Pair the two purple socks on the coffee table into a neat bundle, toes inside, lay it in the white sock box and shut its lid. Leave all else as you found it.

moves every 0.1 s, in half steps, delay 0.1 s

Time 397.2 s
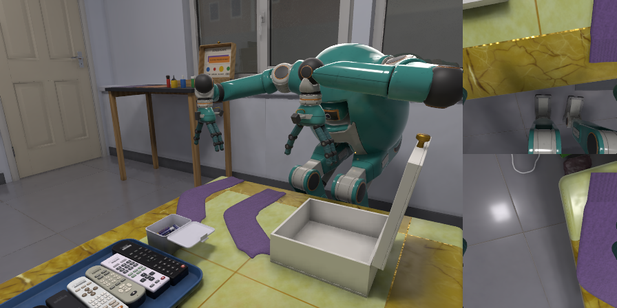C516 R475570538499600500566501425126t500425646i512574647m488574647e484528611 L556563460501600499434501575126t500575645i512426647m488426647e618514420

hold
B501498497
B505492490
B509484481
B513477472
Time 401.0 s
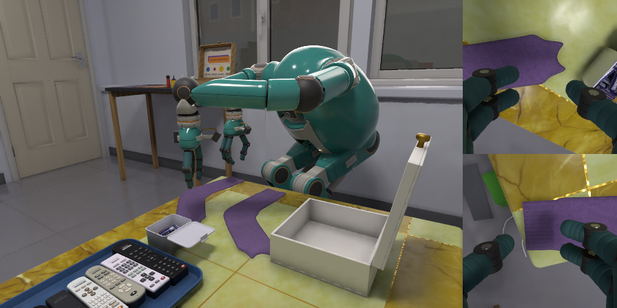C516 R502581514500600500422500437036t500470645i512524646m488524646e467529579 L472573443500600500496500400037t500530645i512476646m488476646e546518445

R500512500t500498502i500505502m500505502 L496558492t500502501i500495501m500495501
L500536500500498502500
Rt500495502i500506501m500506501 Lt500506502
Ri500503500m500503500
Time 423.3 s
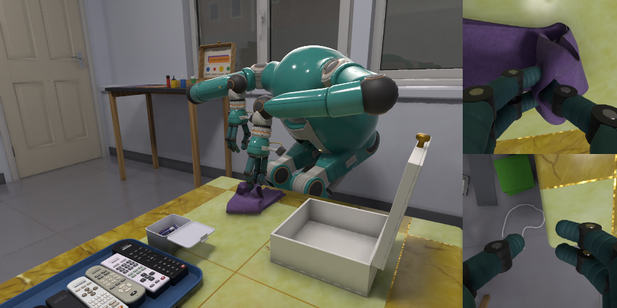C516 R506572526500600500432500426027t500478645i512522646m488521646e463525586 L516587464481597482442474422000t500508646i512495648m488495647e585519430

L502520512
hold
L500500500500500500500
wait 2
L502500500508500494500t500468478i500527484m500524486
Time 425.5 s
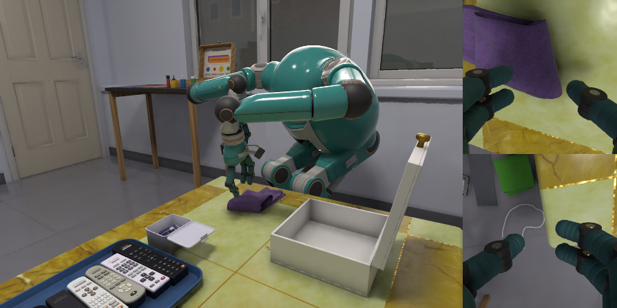C516 R506572526500600500432500426027t500478645i512522646m488521646e463525586 L504582449514596525453528417046t500532645i512469646m488469646e570522434

L496500490
hold
L500500500
L500504502
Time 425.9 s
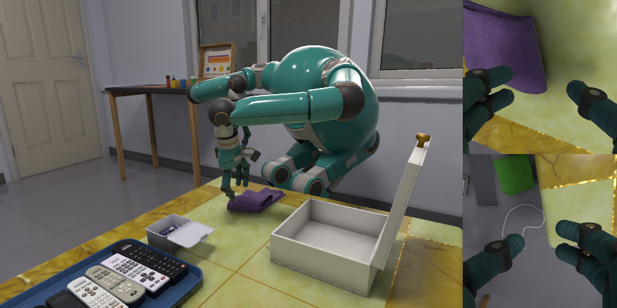C516 R506572526500600500432500426027t500478645i512522646m488521646e463525586 L503582447514595526455530416046t500532645i512469646m488469646e569522434

L507522516
L513542532
L515554535
L513558532
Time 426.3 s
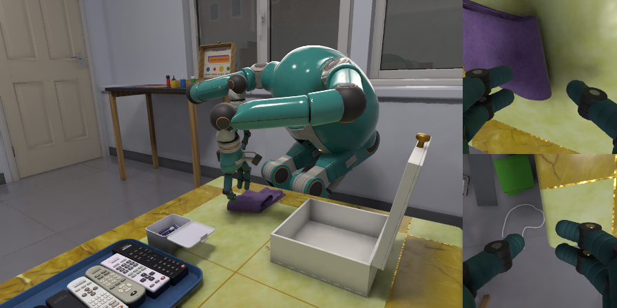C516 R506572526500600500432500426027t500478645i512522646m488521646e463525586 L505588451514596526455529416046t500532645i512469646m488469646e571525434

L507552520
L502540508
L500522502
hold
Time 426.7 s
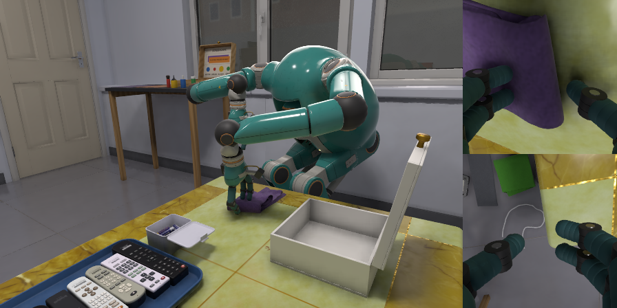C516 R506572526500600500432500426027t500478645i512522646m488521646e463525586 L506598455513596526455529416046t500532645i512469646m488469646e571529435

hold
L502504500
L502504502t500496500i500505500m500505500
L502504504
L504502506t500496500
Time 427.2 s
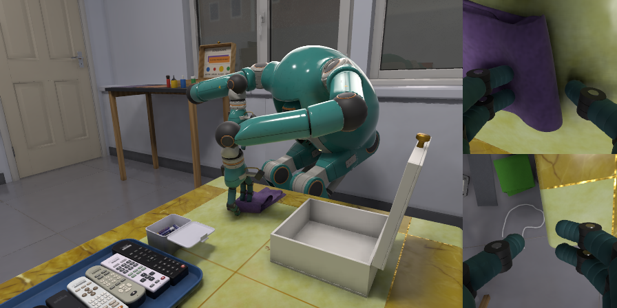C516 R506572526500600500432500426027t500478645i512522646m488521646e463525586 L506598455513596526455529416042t500530645i512471646m488471646e571529435

L504500508t500496500i500505500m500505500
L504500506t500496500i500505500
L504498506t500496500i500505500m500504500
L502498506t500496500i500504500m500504500
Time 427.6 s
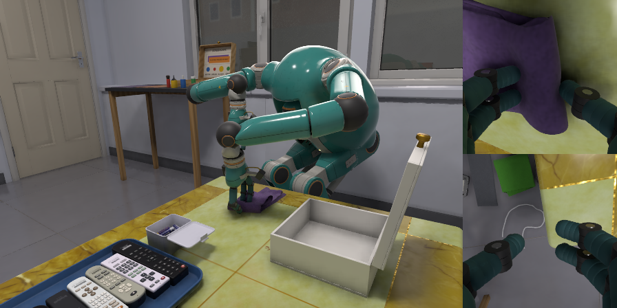C516 R506572526500600500432500426027t500478645i512522646m488521646e463525586 L507598456514596526455529416031t500525645i512477646m488477646e572529434

L502498506t500496500i500505500m500504500
L504498506t500496500m500504500
L504498506t500496500i500505500m500504500
L502498506t500496500i500505500m500504500
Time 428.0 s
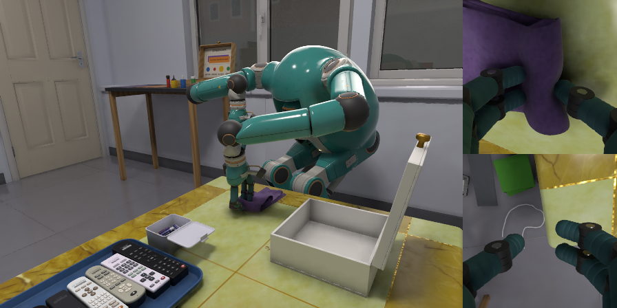C516 R506572526500600500432500426027t500478645i512522646m488521646e463525586 L507597458514596526455529416023t500521645i512481646m488481646e572528434

L502500506t500496500i500505500m500504500
L504500506t500496500i500505500m500504500
L504498506t500496500i500505500m500504500
Lt500496500i500505500m500505500
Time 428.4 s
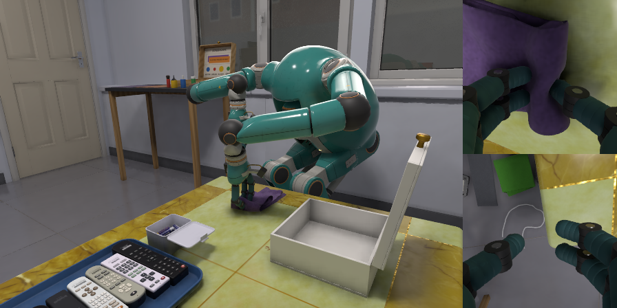C516 R506572526500600500432500426027t500478645i512522646m488521646e463525586 L508597459514596526455529416015t500517645i512485647m488485646e573528434

Lt500495500i500506500m500505500
L504488504498504500500t500495500i500506500m500505500
L512460512494512504500t500494499i500507499m500506499
L523438525492518510500t500499499i500508499m500507499
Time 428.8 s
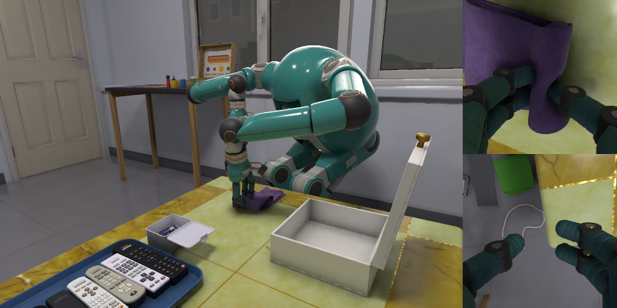C516 R506572526500600500432500426027t500478645i512522646m488521646e463525586 L509595460514596525453528416009t500515646i512489648m488487648e573528434

L537434539490524512500t500499499i500508499m500507499
L552444552487530515500i500508499m500507499
L564462564485534515500i500508499m500508499e540462488
L571486569484534513500i500507498m500508499e530474493
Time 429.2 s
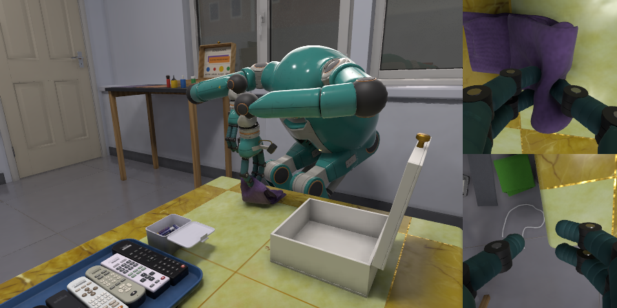C516 R506572526500600500432500426027t500478645i512522646m488521646e463525586 L520581470506599512432513427008t500518647i512494649m488492648e583518430

L569512567486532511500m500508499
L560532560488528508500t500485494i500513494m500512494
L546542544490522506500t500472486i500523488m500521488
L527536527494516504500t500462477i500530481m500528482
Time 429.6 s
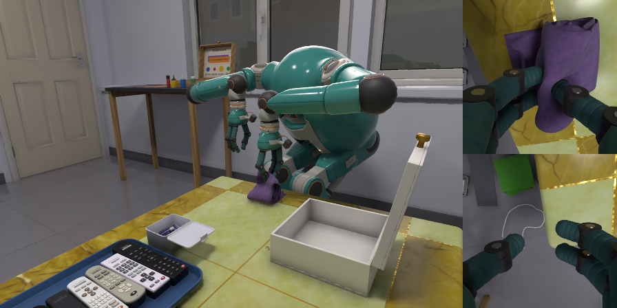C516 R506572526500600500432500426027t500478645i512522646m488521646e463525585 L532585482501600502419502441005t500518647i512496648m488495648e585518430

L513520514
Lm500526484
hold
hold
L502500500t500469483i500523486m500521488
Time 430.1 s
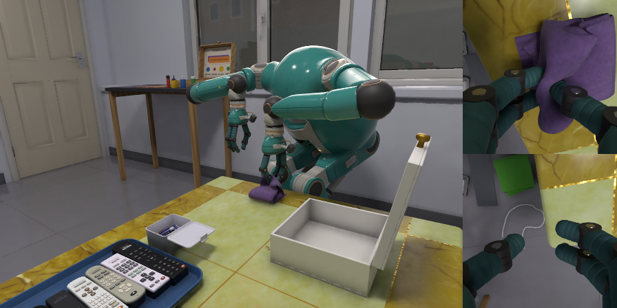C516 R506572526500600500432500426027t500478645i512522646m488521646e463525585 L534589484500600500416500445003t500516646i512497648m488496647e585521430

L504500502t500498501i500492502m500491503
L510502506500500496500t500542505i500451505m500450505
L514502509502500494500t500557500i500432499m500440502
L519502513504500492500t500552496i500441495m500448497
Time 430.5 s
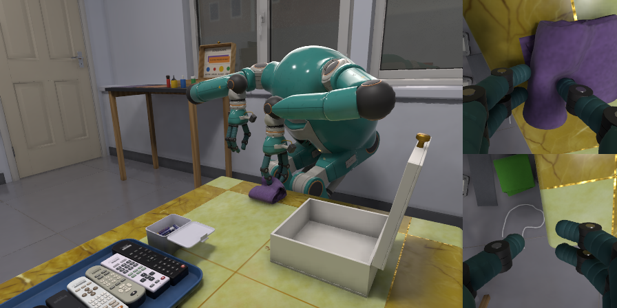C516 R506572526500600500432500426027t500478645i512522646m488521646e463525585 L536589485502600501416502445050t500537652i512471654m488469653e585521430

L521498513506500488500t500527493m500468492
L516480511506500488500t500509497i500488496m500485495
L506462506504500490500
L492454492502496496500
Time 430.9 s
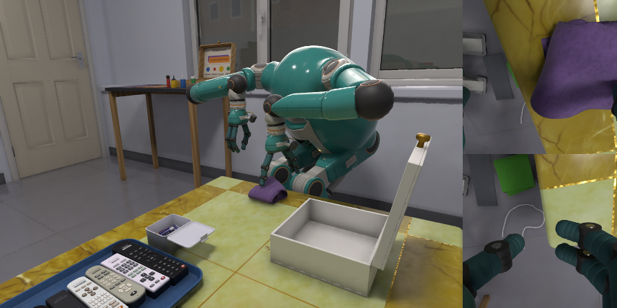C516 R506572526500600500432500426027t500478645i512522646m488521646e463525585 L540587488509600504417510445126t500575646i512426647m488427647e584521430

L479458479500490502500
L470472461494480508500
L468488449492470512500e524470497
L470496449492470512500
